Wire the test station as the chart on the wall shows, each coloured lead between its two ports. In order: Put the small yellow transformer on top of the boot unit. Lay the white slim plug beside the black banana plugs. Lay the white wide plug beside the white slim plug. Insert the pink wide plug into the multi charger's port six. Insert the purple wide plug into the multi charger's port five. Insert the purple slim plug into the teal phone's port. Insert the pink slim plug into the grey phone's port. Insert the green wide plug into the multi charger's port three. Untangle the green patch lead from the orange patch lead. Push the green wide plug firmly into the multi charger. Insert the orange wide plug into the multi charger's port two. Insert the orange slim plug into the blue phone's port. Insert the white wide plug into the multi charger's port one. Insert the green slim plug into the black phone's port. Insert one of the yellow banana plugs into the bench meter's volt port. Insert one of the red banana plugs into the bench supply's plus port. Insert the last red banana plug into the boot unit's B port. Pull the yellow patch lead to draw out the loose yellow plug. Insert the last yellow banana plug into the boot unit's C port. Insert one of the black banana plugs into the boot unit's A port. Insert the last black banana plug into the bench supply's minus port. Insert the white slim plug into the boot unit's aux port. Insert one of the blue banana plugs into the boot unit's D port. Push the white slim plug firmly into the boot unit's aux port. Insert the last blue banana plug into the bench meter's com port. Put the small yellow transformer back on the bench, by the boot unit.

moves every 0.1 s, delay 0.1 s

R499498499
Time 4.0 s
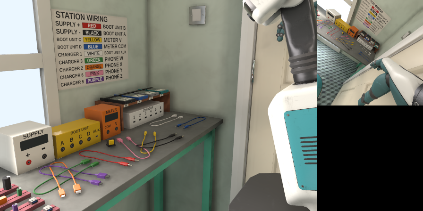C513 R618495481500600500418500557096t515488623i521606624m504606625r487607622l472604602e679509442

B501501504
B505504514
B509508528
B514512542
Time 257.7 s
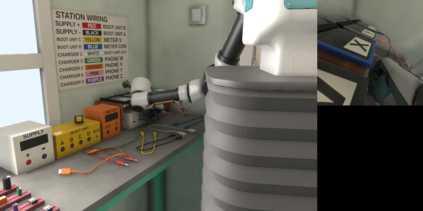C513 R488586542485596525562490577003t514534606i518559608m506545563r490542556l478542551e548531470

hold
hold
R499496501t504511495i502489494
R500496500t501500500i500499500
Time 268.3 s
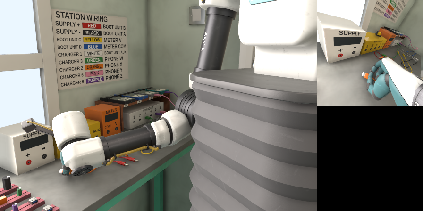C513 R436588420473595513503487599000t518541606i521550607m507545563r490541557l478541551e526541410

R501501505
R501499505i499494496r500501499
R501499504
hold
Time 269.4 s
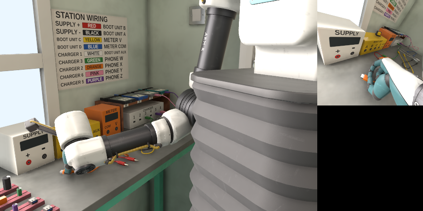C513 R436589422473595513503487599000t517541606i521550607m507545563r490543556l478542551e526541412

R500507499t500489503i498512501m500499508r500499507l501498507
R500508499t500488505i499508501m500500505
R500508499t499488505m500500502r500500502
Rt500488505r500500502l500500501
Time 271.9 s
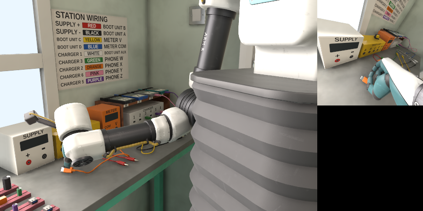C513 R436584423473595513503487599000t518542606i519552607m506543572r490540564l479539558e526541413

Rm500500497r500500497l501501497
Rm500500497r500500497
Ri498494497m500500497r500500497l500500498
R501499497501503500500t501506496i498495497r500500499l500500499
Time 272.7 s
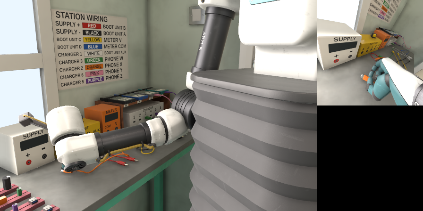C513 R437585420474595519513484598000t518539606i519555607m506543571r490540562l479539556e523540409

R500508495l500500502
R500507500r500500502l500500502
R500506503
R501503505
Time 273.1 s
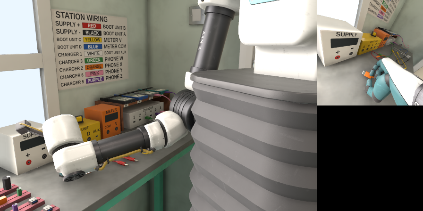C513 R436588419474594521513482598003t518534607i518560608m507543574r490541566l478539559e522540406

R502502505
R502500506
R502500506
R502499506
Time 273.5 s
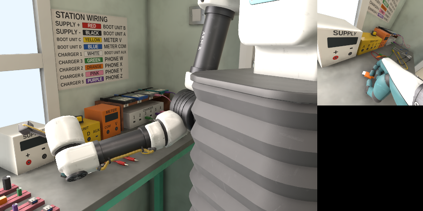C513 R437589421474594520513482598003t518534607i518560608m507543574r490540566l478539559e522540408

R502499506
R501498505
R501498504
R501498503
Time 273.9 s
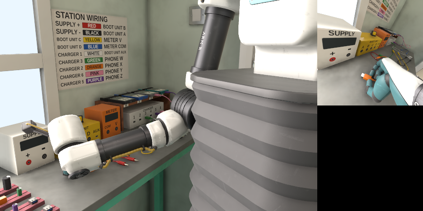C513 R437589424474595520513482598003t518534607i518560608m507543574r490540566l478539559e523540410

R501499501
hold
hold
hold
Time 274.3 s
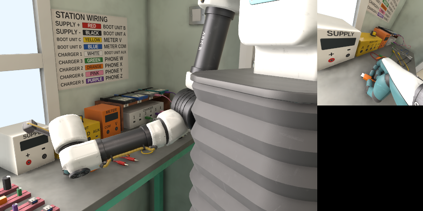C513 R437589425475595520513482598003t518534607i518560608m507543574r490540566l478539559e523540411

R501498500502501499500
R501498501504501499500t500498500i500502500
R501498503504502499500
R501499503502502500500t500497500i500503500
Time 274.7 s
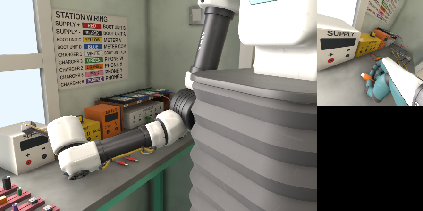C513 R437589425476594524514479597004t517533606i518561608m507543574r490540566l478539559e522540410

R501499504500503500500
R501500504
R501501504497502501500
R501503503496502501500
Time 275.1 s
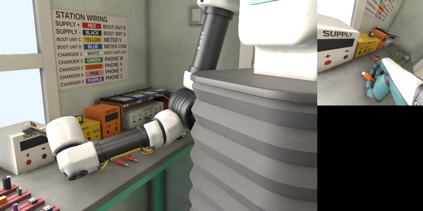C513 R437589427476594525517479596008t517531606i518563608m506543574r490540566l478539559e521540410

R501503502495503501500
R500502501496503501500
R500501500497502501500
hold
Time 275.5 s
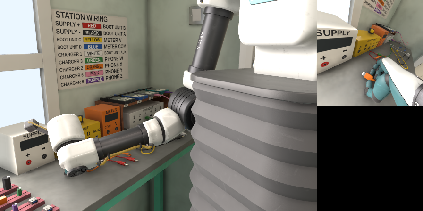C513 R438591428476595520521485597008t517531606i518563608m506543574r490540566l478539559e521540412

hold
hold
R500495499501503499500t500499501
R499490498502506499500t500501501i500499500
R497487496503507499500t500503499i500497499r500500499
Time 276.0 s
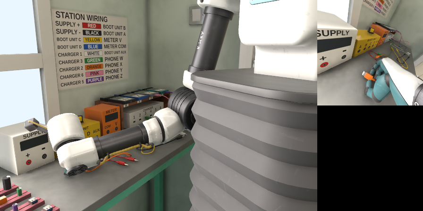C513 R438591428476595519522486597008t518531606i518563608m506543574r490540566l478539559e521540412

R497487493503507499500t501506497i501494497m500500497r500500497l501500498
R497492491502507500500t500502500i500498500m500500501r500499500l501500500
R498497490501506500500t500501500i500499500m500500501r500500501
R499502493t499499502i499501502
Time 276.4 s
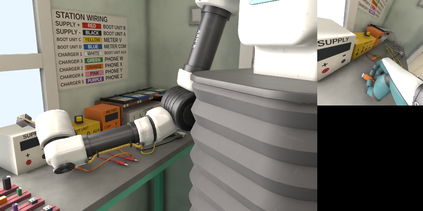C513 R436586426479595525531483594001t518535605i519559606m507543572r490540564l479539558e516539409

R500504497t500500499i500498500
R502504502t500499501i500500501
R503503504t500499500
R503501505i500501500
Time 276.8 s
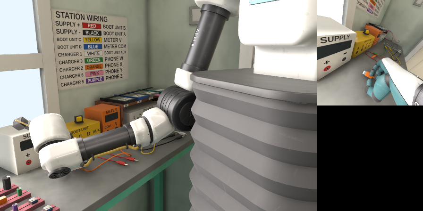C513 R436588424480595526534482593002t518535606i518559608m507543574r490540566l479539559e514538407

R503501505
R503500506
R503499506
R503498506500501500500
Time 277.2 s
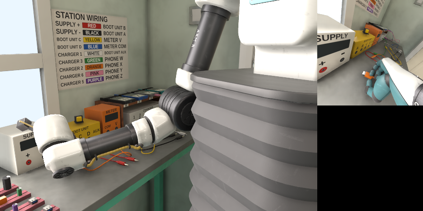C513 R437589427480595526533482593003t517534606i518560608m507543574r490540566l479539559e515538409

R503499505500502500500
R503499504500503500500
R503499504500503500500
R502499502499503500500
